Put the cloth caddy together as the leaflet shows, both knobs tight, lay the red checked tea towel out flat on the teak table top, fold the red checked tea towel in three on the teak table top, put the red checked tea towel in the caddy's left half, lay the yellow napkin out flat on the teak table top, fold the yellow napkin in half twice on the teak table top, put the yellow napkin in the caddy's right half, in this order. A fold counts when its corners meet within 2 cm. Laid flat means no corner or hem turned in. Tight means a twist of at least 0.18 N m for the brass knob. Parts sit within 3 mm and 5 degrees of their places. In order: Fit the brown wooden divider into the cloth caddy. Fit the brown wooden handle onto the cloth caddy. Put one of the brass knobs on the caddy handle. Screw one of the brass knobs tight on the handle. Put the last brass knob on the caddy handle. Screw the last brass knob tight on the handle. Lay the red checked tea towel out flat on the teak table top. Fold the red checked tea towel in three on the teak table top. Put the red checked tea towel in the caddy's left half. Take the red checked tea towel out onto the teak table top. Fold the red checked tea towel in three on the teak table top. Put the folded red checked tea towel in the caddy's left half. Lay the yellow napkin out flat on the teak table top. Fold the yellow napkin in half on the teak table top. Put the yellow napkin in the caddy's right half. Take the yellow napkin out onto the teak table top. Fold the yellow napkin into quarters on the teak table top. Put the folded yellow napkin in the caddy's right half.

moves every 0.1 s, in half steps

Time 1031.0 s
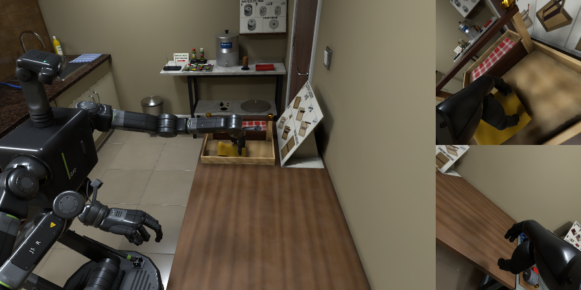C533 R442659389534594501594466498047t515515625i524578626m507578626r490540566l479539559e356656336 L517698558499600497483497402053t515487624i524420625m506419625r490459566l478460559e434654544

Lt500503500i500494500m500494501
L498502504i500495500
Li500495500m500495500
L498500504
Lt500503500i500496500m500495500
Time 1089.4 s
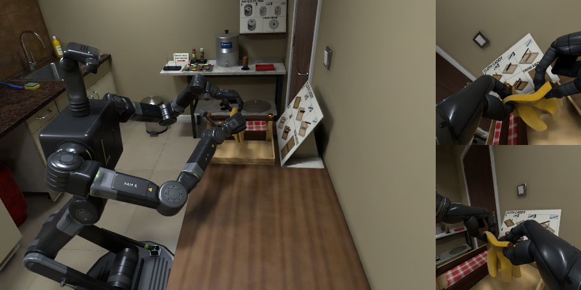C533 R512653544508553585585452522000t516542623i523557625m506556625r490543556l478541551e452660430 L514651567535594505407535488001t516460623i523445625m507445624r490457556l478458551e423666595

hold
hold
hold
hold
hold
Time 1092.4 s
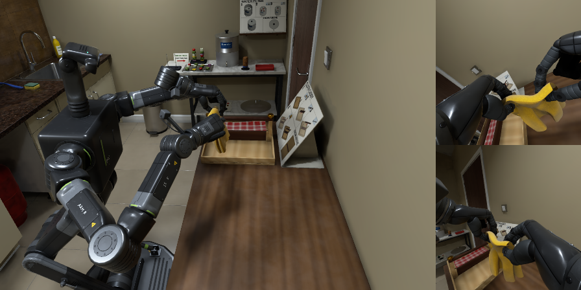C533 R489618474509553585585452522000t516542623i523557625m506556625r490543556l478541551e430640367 L493617497535594505407535488001t516460623i523445625m507445624r490457556l478458551e455618564

R494488452 L491488452e504462466
R495492466 L493492467
R497496485 L495496484e500484487
R497496496
hold
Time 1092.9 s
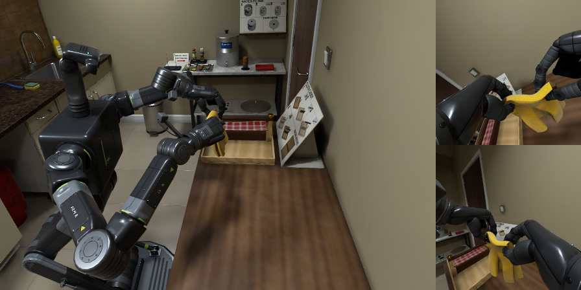C533 R488617468508553585585452522000t516542623i523557625m506556625r490543556l478541551e425639362 L493616490535594504407535488001t516460623i523445625m507445624r490457556l478458551e456612558

hold
L496498503
hold
hold
R499500506 L497498505
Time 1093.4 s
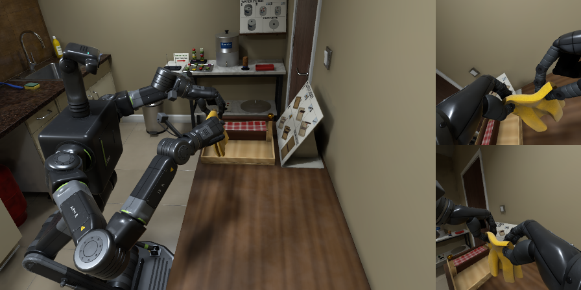C533 R488617468508553585585452522000t516542623i523557625m506556625r490543556l478541551e424639362 L492616490535594504407535488001t516460623i523445625m507445624r490457556l478458551e456612558

hold
hold
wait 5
Lt500492497i500504499m499504498r500500501
Lt499498499i501500500m500500499r500501504l500501501
Lt499505501i501495501m500495501r500502508l501502506
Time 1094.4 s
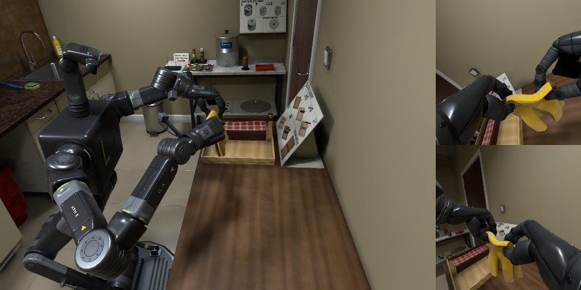C533 R489618468508553585585452522000t516542623i523557625m506556625r490543556l478541551e425639363 L492616491535594504407535488002t516461623i524444625m506444624r490458558l478459552e456612559

Lt499508501i500494500m500494501r500501506l501502505
Lt499508501i500494500m500494501l500501503
Li500497500m500497500r500500502l500500502
Lt500501500m500499500r500500502l500500502
hold
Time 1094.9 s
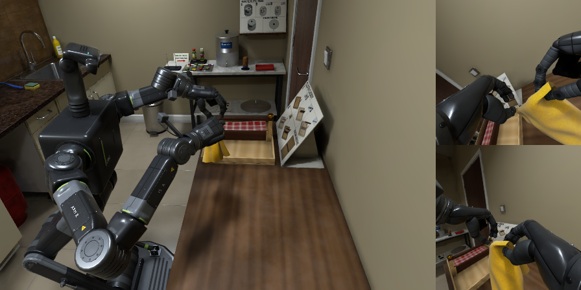C533 R489618468508553585585452522000t516542623i523557625m506556625r490543556l478541551e425639363 L492616491535594504407535488016t515469624i524438625m506438625r490459564l479461558e456612559

Lt500505500i500495500m500495500r500500502l500500502
Lt500505500r500501501
Lr500501501
hold
L493494505
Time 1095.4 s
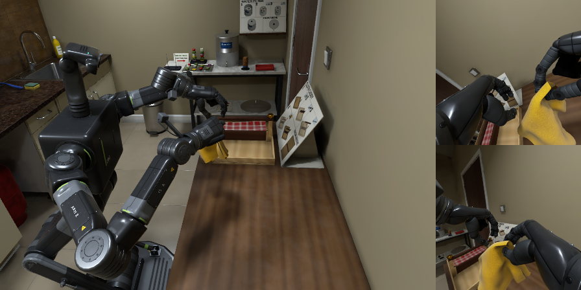C533 R489618468508553585585452522000t516542623i523557625m506556625r490543556l478541551e425639363 L492616491535594504407535488025t515473624i524433625m506433625r490460566l479461559e456612559

L486484509
L477474518500504500500t500505500i500495500m500495500e490476520
L470468527501510498500e481466540
L465466541498514495500t500505500i500495500m500495500e470464566
L468472553496520491500t500505500i500495500m500495500e456470592
